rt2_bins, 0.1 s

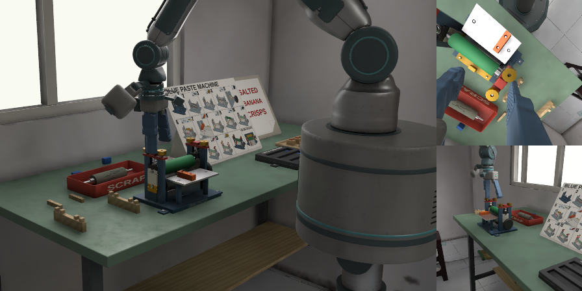R 535 187 165, 0 0 -100, -31 95 0, 78. Camera -431 1232 533, 57 -79 -24, -81 -59 2

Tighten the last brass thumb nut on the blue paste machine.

0 130 126 128 128 128 143 35
